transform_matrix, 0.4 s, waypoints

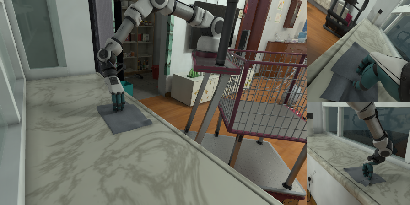R 700 432 676, 0 0 -100, -62 78 0, 28, tips 15 26 125, 21 68 125, 4 69 125, -12 67 122. Camera 424 1099 1020, 15 -90 -41, -98 -18 4
matrix: -0.782 -0.623 0.002 0.700 -0.623 0.782 0.004 0.432 -0.004 0.002 -1.000 0.676; gripper: 0.028; thumb: 0.015 0.026 0.125; index: 0.021 0.068 0.125; middle: 0.004 0.069 0.125; ring: -0.012 0.067 0.122

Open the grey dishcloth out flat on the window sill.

matrix: -0.786 -0.618 0.002 0.700 -0.618 0.786 0.001 0.431 -0.002 0.000 -1.000 0.673; gripper: 0.000; thumb: 0.018 0.056 0.114; index: 0.021 0.051 0.121; middle: 0.004 0.060 0.123; ring: -0.012 0.062 0.122
